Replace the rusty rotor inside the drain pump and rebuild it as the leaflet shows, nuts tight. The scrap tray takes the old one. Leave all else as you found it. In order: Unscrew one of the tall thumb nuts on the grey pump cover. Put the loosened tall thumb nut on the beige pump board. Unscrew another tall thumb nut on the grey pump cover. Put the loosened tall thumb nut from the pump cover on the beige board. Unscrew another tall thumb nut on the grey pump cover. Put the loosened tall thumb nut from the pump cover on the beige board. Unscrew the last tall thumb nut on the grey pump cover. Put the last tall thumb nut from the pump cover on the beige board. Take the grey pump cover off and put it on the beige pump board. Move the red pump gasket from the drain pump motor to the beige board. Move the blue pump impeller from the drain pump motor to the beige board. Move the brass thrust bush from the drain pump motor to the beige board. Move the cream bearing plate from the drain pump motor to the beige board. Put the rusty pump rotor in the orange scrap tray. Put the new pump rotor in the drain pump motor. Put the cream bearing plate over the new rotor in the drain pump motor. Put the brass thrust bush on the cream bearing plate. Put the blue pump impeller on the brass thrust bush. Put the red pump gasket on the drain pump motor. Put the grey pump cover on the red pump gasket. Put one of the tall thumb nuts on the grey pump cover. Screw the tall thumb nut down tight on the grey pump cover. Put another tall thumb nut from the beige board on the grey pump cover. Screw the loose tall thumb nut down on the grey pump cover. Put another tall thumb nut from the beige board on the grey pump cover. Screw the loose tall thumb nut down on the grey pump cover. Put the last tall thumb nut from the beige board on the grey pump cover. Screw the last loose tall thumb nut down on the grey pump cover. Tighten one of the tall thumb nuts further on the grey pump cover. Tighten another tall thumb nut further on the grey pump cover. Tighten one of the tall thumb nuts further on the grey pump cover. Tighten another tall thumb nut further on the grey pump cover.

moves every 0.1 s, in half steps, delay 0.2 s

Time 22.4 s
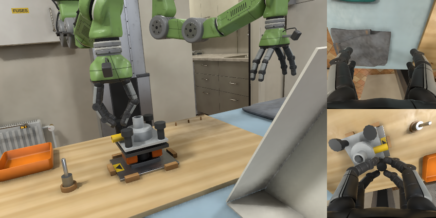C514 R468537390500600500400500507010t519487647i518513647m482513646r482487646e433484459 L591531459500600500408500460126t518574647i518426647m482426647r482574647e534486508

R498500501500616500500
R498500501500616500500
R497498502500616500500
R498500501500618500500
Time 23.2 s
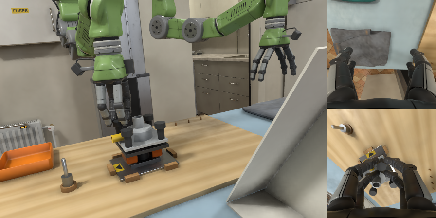C514 R468537390500600500529500596010t519487647i518513646m482513647r482487646e434493457 L591530459500600500408500460126t518574647i518426647m482426647r482574647e534486508

R497498502500616500500
R498500501500616500500
R498498501500618500500
R498498501500616500500e500504497
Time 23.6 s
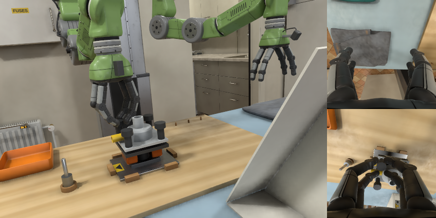C514 R468537390500600500596500528010t519487647i518513646m482513647r482487646e435497456 L590530459500600500408500460126t518574647i518426647m482426647r482574647e534486509

R498500501500616500500
R498500501500616500500e502504496
R498500501500616500500e502500499
R498502501499618498500
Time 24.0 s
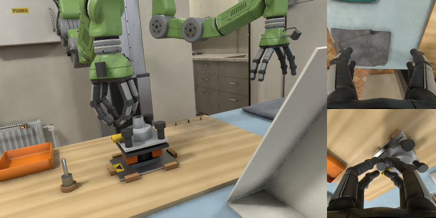C514 R468537390499600500588501452010t519487647i518513646m482513647r482487646e435499456 L591531459500600500408500460126t518574647i518426647m482426647r482574647e534486509

R497506502499616498500e502508499
R497510502500616500500
R498510501500614500500
R498506501500578500500
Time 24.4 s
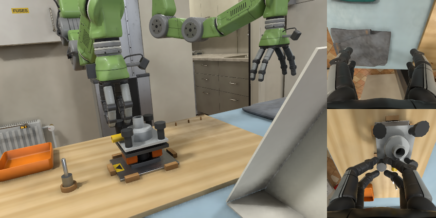C514 R468538390500600500518500402010t519487647i518513646m482513646r482487646e435500456 L590530459500600500408500460126t518574647i518426647m482426647r482574647e534486509

R498500501500530500500
hold
hold
hold
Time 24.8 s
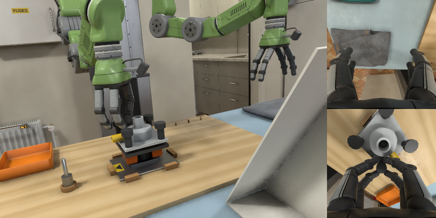C514 R468539390500600500472500404010t519487647i518513646m482513647r482487646e435502455 L591531459500600500408500460126t518574647i518426647m482426647r482574647e534486509

hold
Rt500505500i500496500m500496500r500504500
Rm500495500
Rt500505500i500496500r500504500
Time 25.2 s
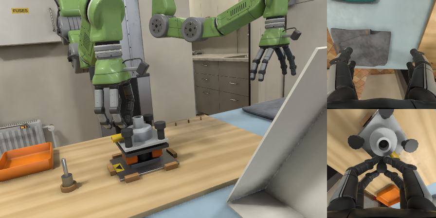C514 R468539390500600500473500404009t519488647i518512646m482513647r482487646e435502455 L591530459500600500408500460126t518574647i518426647m482426647r482574647e534486509

Rt500505500i500495500m500495500r500505500
R497498502500492500500t500505500m500495500
R497498502500472500500i500495500r500505500
R498498501500446500500t500510495i500486494m500486493r500513494
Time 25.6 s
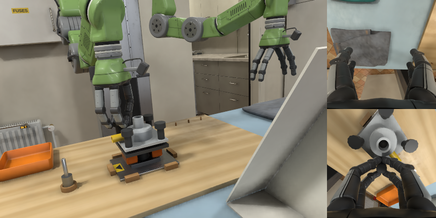C514 R468539390500600500475500403000t519494647i518508647m482508647r482493647e435502455 L591531459500600500408500460126t518574647i518426647m482426647r482574647e534486509

R498498501500416500500t500518490i500474486m500475486r500525486
R498498501499394498500t500518490i500474485m500474485r500526485
R500498503499386498500t500523485i500466476m500467477r500533477
R498498501500386500500t499526483i500461472m500463473r500537473
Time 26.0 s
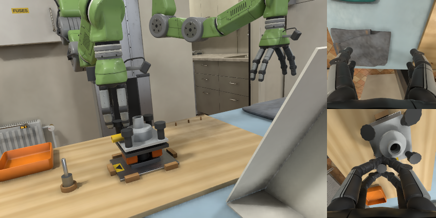C514 R468539390500600500544500410000t519497646i518506647m482504646r482495646e435500456 L590531459500600500408500460126t518574647i518426647m482426647r482574647e534486509

R498498501500386500500t499529479i500458467m500460468r500541468
R500498503500386500500t499532477i500455462m500457463r500544463
R500498503500386500500t500533475i500453459m500456461r500545460
R498498501500386500500
